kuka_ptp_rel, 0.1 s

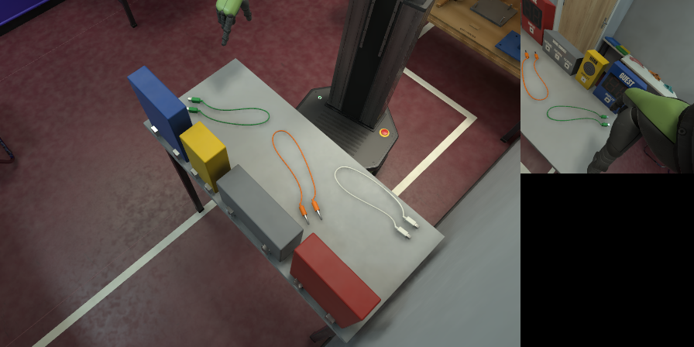R joints -53 135 137 -47 135, 406 -262 231, 0 0 -100, 100 0 0, 72, tips 15 -12 123, 15 106 124, 6 44 75, -10 40 66. Torso joints 813. Camera 1036 314 1029, -34 -28 -90, -59 81 -3

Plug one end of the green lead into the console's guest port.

PTP_REL {A1 0.14, A2 -0.36, A3 0.05, A4 0.03, A5 -0.34}
GRIP(71.6)
